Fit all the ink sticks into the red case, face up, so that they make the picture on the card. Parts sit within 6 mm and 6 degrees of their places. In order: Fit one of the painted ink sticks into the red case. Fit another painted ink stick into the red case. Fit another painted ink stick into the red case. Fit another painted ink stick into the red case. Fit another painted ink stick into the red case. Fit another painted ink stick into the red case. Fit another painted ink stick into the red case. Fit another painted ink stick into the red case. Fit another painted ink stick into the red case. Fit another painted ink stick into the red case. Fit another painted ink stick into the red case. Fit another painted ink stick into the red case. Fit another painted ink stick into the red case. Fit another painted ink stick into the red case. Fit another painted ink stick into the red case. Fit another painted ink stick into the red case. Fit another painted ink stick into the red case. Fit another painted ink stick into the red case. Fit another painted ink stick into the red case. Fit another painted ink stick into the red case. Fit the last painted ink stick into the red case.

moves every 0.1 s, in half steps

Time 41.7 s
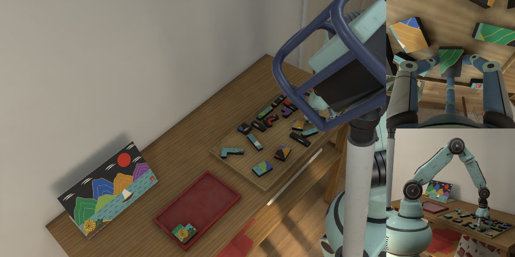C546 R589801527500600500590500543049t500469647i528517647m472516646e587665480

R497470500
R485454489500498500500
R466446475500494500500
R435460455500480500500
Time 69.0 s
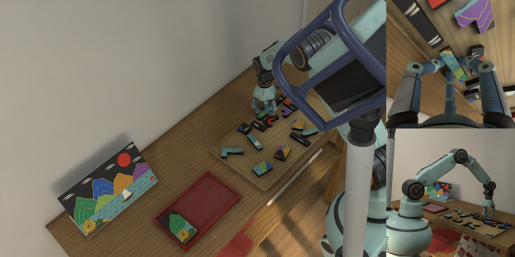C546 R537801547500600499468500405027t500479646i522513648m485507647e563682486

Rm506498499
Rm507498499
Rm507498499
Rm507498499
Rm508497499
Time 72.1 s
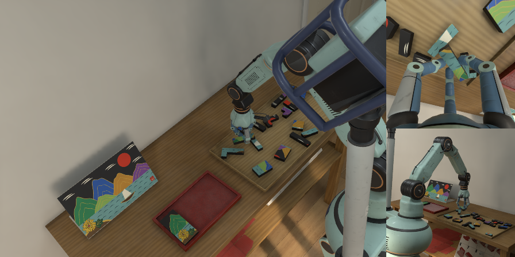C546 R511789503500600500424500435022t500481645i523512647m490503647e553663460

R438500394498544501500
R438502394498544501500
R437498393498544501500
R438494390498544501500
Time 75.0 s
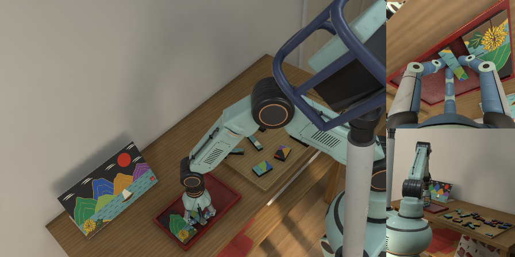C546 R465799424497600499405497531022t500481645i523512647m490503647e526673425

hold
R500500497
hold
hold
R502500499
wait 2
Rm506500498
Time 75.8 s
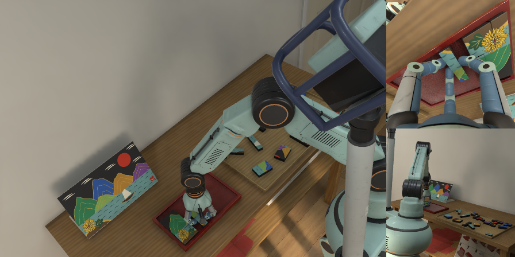C546 R465799424497600499405497531022t500481645i523513647m490503647e526673425

Rt500497501i497499499m500503499
Rt500492501i501501499m491508500
Rt500489501i504503499m484512499
Rt500490501i505503500m484512500
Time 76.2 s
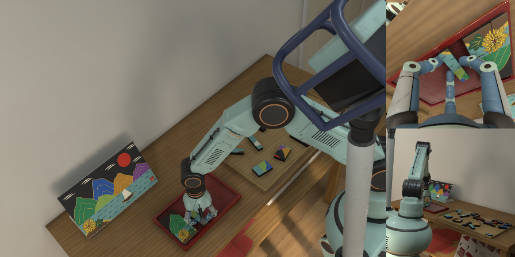C546 R465799423497600499405497531037t500472647i524514646m480511647e526673425

Rt500494500m489507500
Rt500498500i502501500m495503500
hold
R500498500497502500500
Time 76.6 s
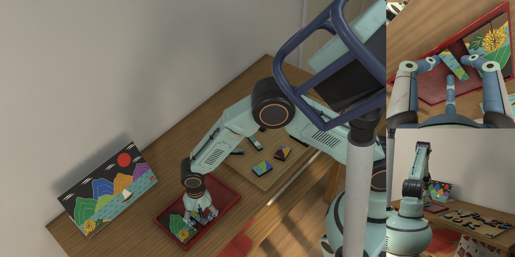C546 R465799423497600499405497531047t500469647i527516646m473516647e526673425

R500496503488500496500
R499492506477500492500
R499490506473500489500
R498488504473500489500
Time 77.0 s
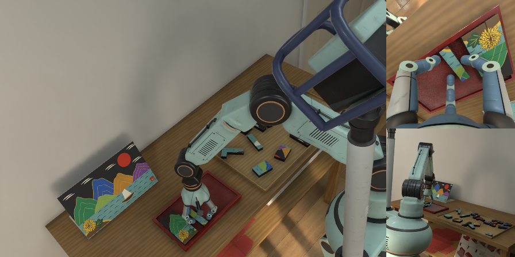C546 R465797424503598483405508531047t500469647i527516646m473516647e525674429

R504492495481500494500
R508498487
R513500484
R512500482
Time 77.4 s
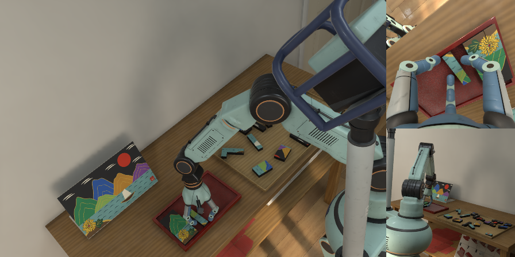C546 R467797421504597477405511530047t500469647i527516646m473516647e525675431

R502500482
R489500484
R482500485
R485500486
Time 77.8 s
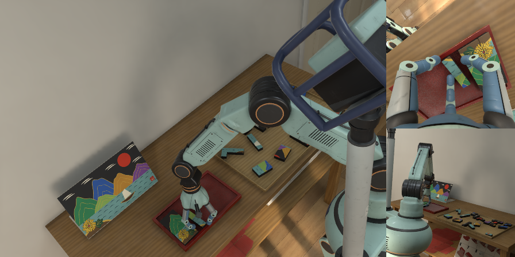C546 R465797418505597477405512530047t500469647i527516646m473516647e525675429

R485500486
R486502488
R489502491
R494500495
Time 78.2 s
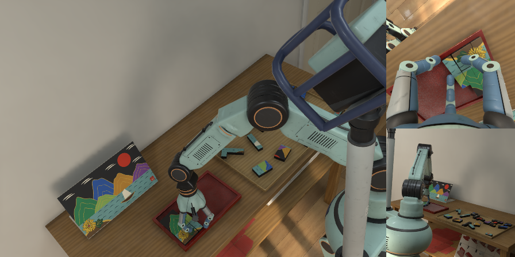C546 R462797415505597477405512530047t500469647i527516646m472516647e523677427

R499496498
R501492502
R502488503
R503488505
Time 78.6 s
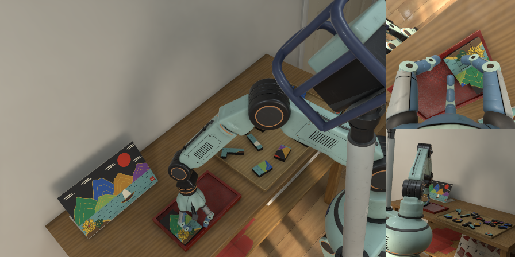C546 R462795415504597477405511530047t500469647i527516646m472516647e524676427

R502492503
hold
hold
hold
R504490502
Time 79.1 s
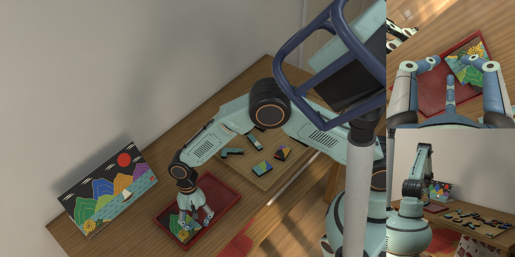C546 R463794416505597477405511530047t500469647i527516646m472516647e524675427

R511482509
R534484528501498502500
R559490546501494502500
R579496564502486503500
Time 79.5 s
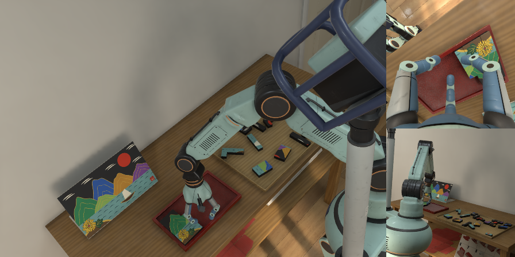C546 R470791421504597478405510529047t500469647i527516646m472516647e530670430

R592500575503476505500
R598502581505470507500
R596500582506468505500
R596500582506466505500
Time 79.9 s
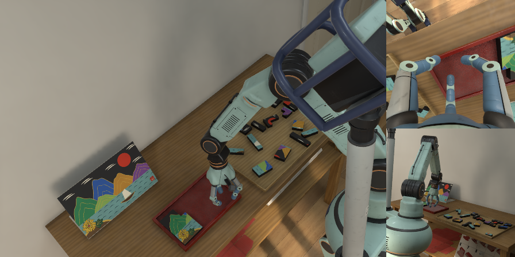C546 R490791439503598481401505509047t500469647i527516646m472516647e541661438

R598502581506466505500
R597502579508466504500
R597502579508466504500
R598500581508466504500
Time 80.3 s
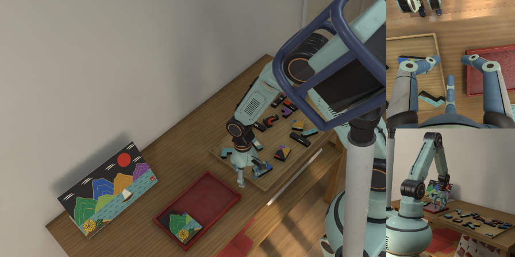C546 R511792456502599486401500483047t500469647i527516646m472516647e551656444

R601498581508466504500
R599496582507466503500
R599494582507466503500
R598494581507466503500
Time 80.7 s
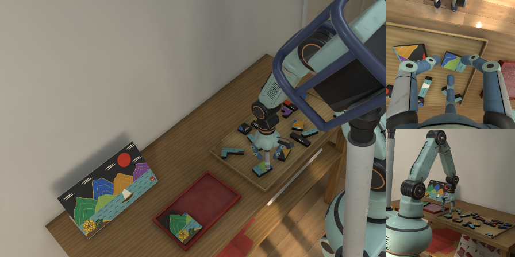C546 R530791472501600490408497462047t500469647i527516646m472516647e563652450

R598494581508468501500
R599498579508468501500
R599500579508466501500
R595500580507468500500
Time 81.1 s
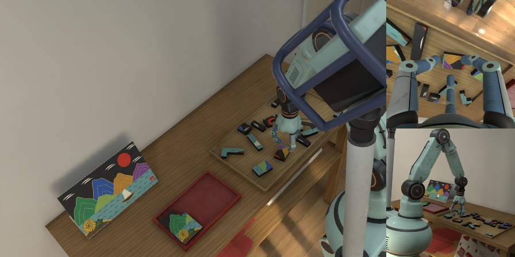C546 R554790492499600496422497438047t500469647i527516646m472516647e573651456

R587500576507470500500
R577504568506476498500
R567510558506486498500
R552518547503492498500
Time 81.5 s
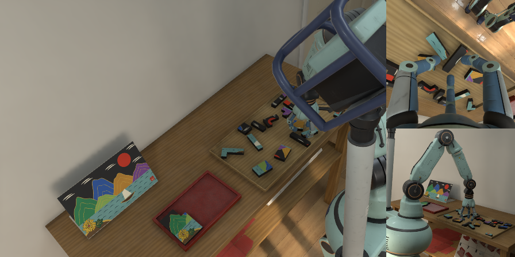C546 R571791506499600499434499425047t500469647i527516646m472516647e580653463

R536522534
R521520520
R511516509
R505508504
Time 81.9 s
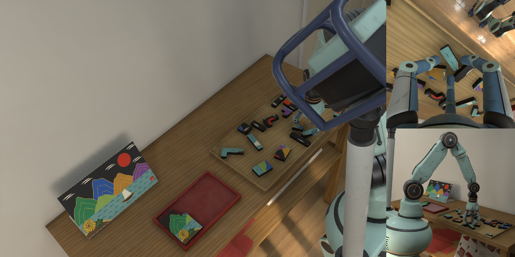C546 R577795511500600499435499424047t500469647i527516646m472516647e581657469

R501502502
hold
hold
R498510501
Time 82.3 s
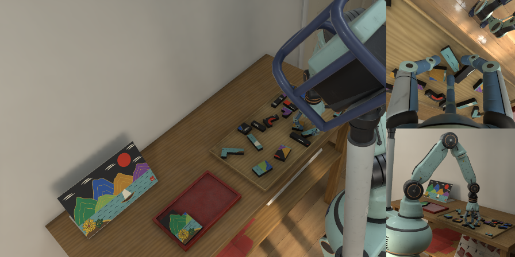C546 R577796512500600500435500424047t500469647i527516646m472516647e581657469

R498522501
R498524501
R500520500
R499512498
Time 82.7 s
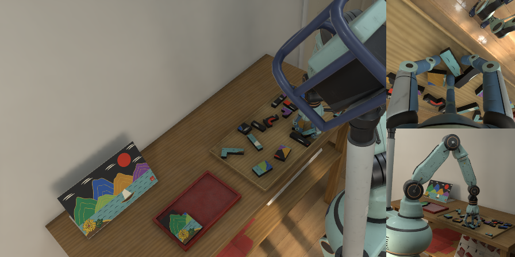C546 R577800512500600500435500424047t500469647i527516646m472516647e580660472

R500508500
hold
hold
hold
Rt500505500i496498500m504498500
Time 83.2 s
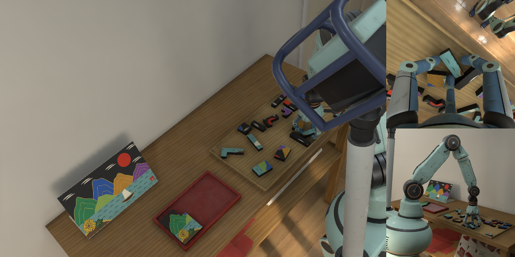C546 R577801512500600500435500424047t500469647i527516646m472516647e580661473

hold
Rt500505500i496498500m504498500
Rt500505500i496498500m504498500
Rt500505500i496498500m504498500
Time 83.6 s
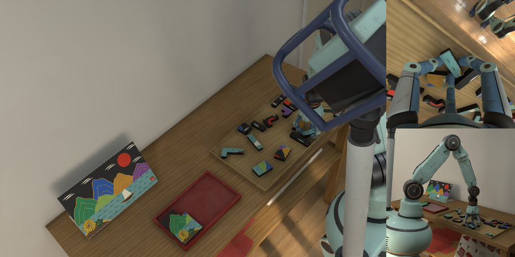C546 R577801512500600500435500424036t500475647i522513646m477513647e580660473

Rt500505500i496498500m504498500
Rt500505500i496498500m504497500
Rt500501500i501500500m504497500
Ri501500500m505497500
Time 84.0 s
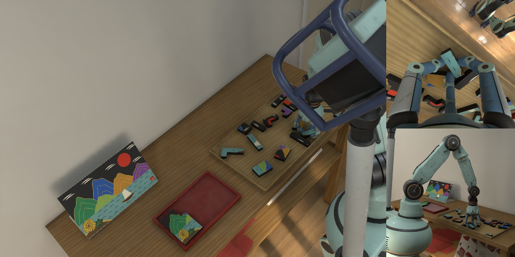C546 R577801512500600500435500424029t500479647i521513647m481510647e580660473

Rm505498500
Rm505498500
Rm506497500
hold
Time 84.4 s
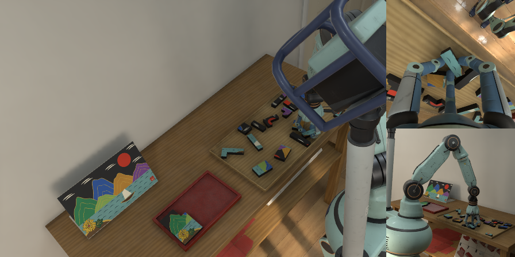C546 R577801512500600500435500424027t500479647i523513647m485508648e580660473

Rt500503499i497498499m504498498
Ri496498499
hold
Rm503500498
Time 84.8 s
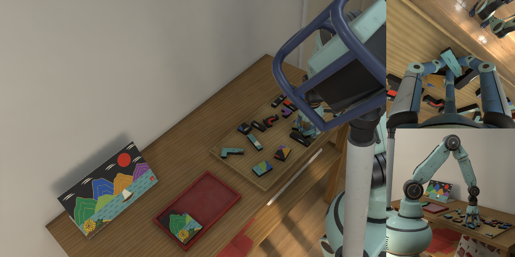C546 R577801512500600500435500424025t500481646i522512647m486507647e580661473

hold
hold
R498488501
R496474498
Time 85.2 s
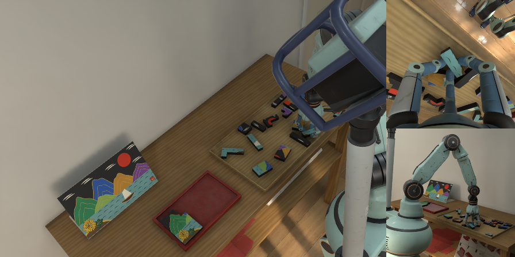C546 R577799512500600500435500424024t500481646i523512647m486507646e580660472

R486454488500504500500
R471444472500512500500
R444458451500530500500
R423480432500548500500
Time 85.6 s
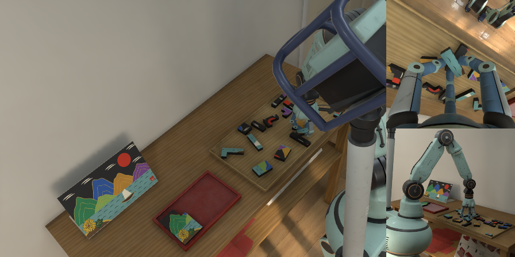C546 R570790506500600500426500432024t500481646i523512647m486507646e579653462

R415492428498560501500
R416496429498568501500
R419500430498570501500
R419502430498570501500
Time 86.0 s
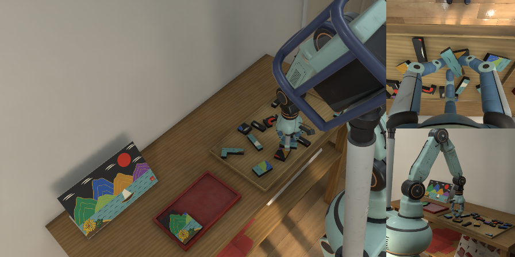C546 R550789488501600500402501481024t500481646i523512647m486507646e572650453

R419502430498568501500
R418502428500570503500
R421502428500570503500
R420502427498570501500
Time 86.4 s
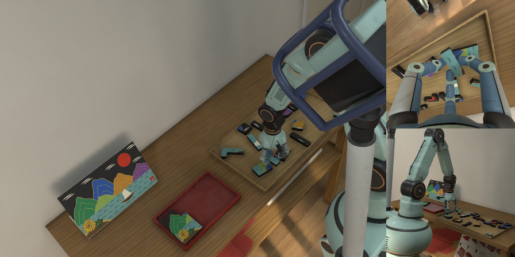C546 R532790472500600501406500533024t500481646i523512647m486507646e565650446

R420500427498570501500
R417500426498570501500
R418502428498568501500
R419502430500568503500
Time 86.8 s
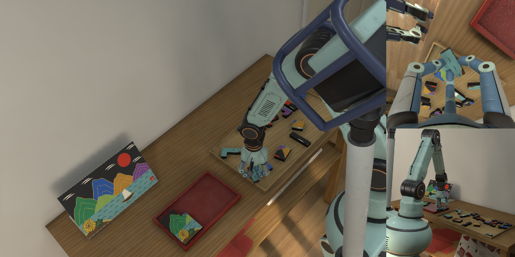C546 R515790456501600501434500576024t500481646i523512647m486507646e556652440

R416502429500570503500
R416500429497570502500
R416500429497570502500
R416498429498570501500
